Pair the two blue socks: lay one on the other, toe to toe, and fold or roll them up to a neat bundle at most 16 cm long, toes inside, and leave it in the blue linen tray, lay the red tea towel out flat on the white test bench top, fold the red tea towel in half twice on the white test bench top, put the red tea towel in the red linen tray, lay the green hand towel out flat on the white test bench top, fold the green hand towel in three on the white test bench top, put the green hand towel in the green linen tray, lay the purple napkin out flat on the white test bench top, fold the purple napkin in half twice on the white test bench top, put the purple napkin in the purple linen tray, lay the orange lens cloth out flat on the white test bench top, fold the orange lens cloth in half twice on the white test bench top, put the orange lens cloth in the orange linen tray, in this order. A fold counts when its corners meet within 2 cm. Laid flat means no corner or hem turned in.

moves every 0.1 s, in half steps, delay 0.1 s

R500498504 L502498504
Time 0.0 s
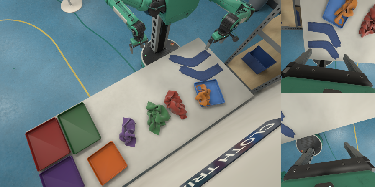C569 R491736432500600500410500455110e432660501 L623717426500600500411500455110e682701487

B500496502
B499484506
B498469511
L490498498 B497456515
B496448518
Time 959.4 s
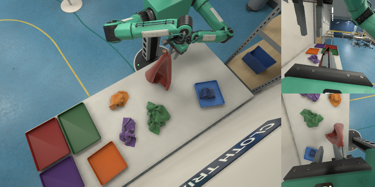C569 R542685383492599494440500580043e459657404 L536700396420503440440509580002e658732465

R464446478500496498500e486494512
R456466478498484492500
R452492480498474488500 L502496502
R448506482498468484500 L506490504
R448508482498468484500 L514480506
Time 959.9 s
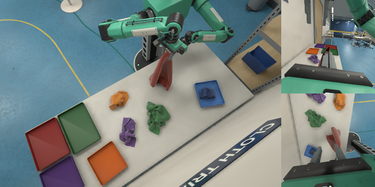C569 R529678376502600492427507568045e448662406 L536699396420503440440509579002e659731465

R450508484498468484500 L524468510
R452506484498468486500 L534460512
R452508484498466486500 L536456512e534446518
R450510486498466484500 L534456512
R450510486498468484500e456546514 L530456512
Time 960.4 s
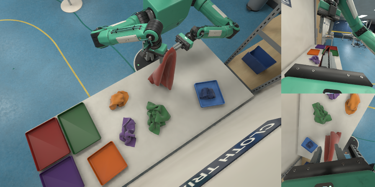C569 R516681370519598494412520542045e435676408 L544690398421503439440509579002e666720469

R450512486498468484504 L530456512
R454516490498468484500 L532456512502500498500
R456522492498468484497 L532456512504500496500
R460530496498472482500 L530454510504500494500
R464536500496476478500 L528454510504500494500
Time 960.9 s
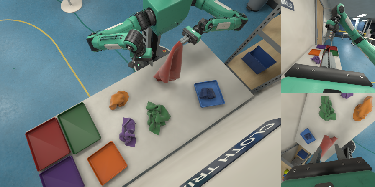C569 R504686367533594500407533517046e426686411 L551679400421506440440508580002e672709474

R468542506496478472500 L528454512504500492500
R472550510494480470500 L528454512506500492500
R476556512494482470500 L528454512506500494500
R480560514494482470500 L526456512504500494500
R480562516494482468500 L524464508504500494500
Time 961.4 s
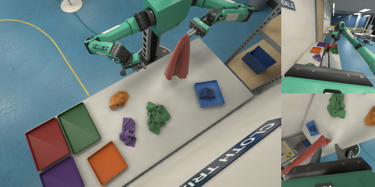C569 R497699368556583504417556498046e415706420 L559668402421514440441508580002e675696479

R478562516494482468500 L516472506e500482506
R478562516496482470500 L508484506
R480562516496482470500e482564548
R480562516494482470500e486564548 L502498504500500500500
R478564516494482470500e488558546
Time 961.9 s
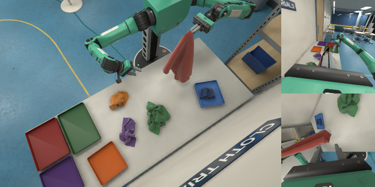C569 R491717372577563512439577483046e407724434 L562663403421517440441509580002e676692481

R476564516494482470500e490550544
R478562516494482468500e496546538
R480562518494482468500e500542532
R480562516494482470500e502536526
R484550514496486478500e502526514
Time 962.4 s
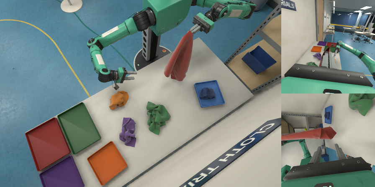C569 R484736376590537524471590469046e405741447 L562663403421517440441508580002e676692481

R488534510498490484500e502518506
R494518508498494492500
hold
hold
hold
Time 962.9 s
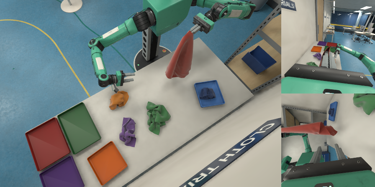C569 R483741377591531528479592466046e405744449 L562663403421517441441509580002e676692481

hold
hold
hold
hold
hold
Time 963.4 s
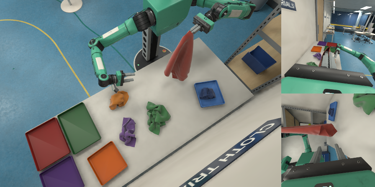C569 R483741377591531528479592466046e405743449 L562663403421517441441508580002e676692481

hold
hold
hold
hold
hold
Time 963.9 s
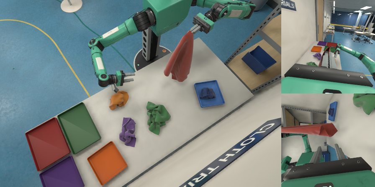C569 R483741377591531528479592466046e405743449 L562663403421517441441508580002e676692481

hold
hold
hold
hold
hold
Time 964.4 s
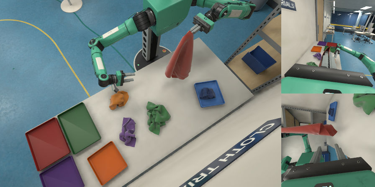C569 R483741377591531528479592466046e405743449 L562663403421517441441508580002e676692481

hold
hold
hold
hold
hold
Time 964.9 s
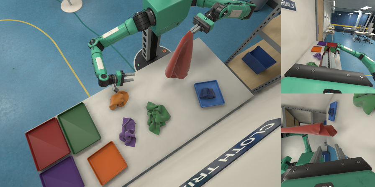C569 R483741377591531528479592466046e405743449 L562663403421517441441508580002e676692481

hold
hold
hold
hold
hold
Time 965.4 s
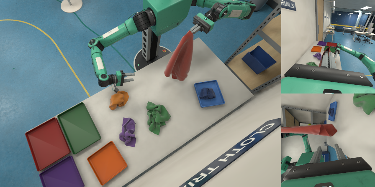C569 R483741377591531528479592466046e405743449 L562663403421517441441508580002e676692481

hold
hold
hold
hold
hold
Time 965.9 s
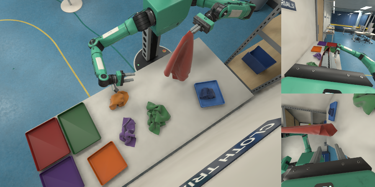C569 R483741377591531528479592466046e405743449 L562663403421517441441508580002e676692481

hold
hold
hold
hold
hold
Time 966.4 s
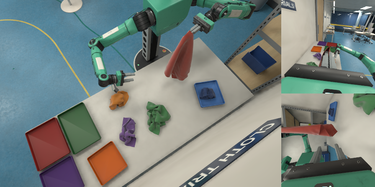C569 R483741377591531528479592466046e405743449 L562663403421517441441508580002e676692481

hold
hold
hold
hold
hold
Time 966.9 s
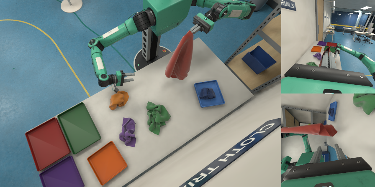C569 R483741377591531528479592466046e405743449 L562663403421517441441508580002e676692481

hold
hold
hold
hold
hold
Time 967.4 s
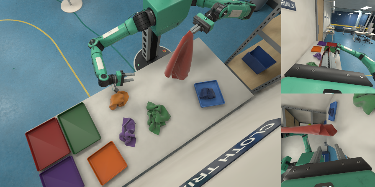C569 R483741377591531528479592466046e405743449 L562663403421517441441508580002e676692481

hold
hold
hold
hold
hold
L502498504502500496500
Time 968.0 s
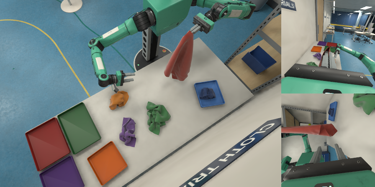C569 R483741377591531528479592466046e405743449 L562663403421517441441508580002e676692481

L504500506506500490500
L504498510512500486500
L504498512514500482500
L506498514516500480500
L506498512516500480500
